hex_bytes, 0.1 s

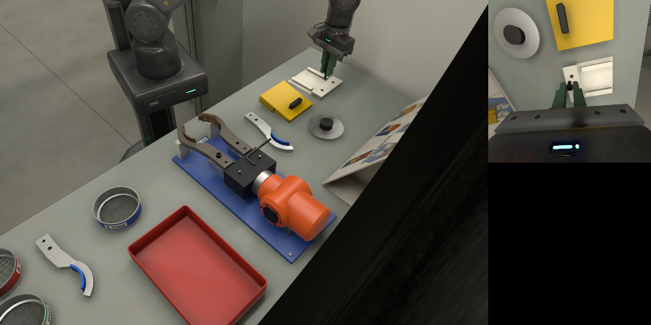R 263 624 910, 0 100 -1, -62 0 78, 12. Base. Camera 723, 1 76 65, 100 -2 0

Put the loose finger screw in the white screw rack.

73582E85F7F2805882EBB800800800
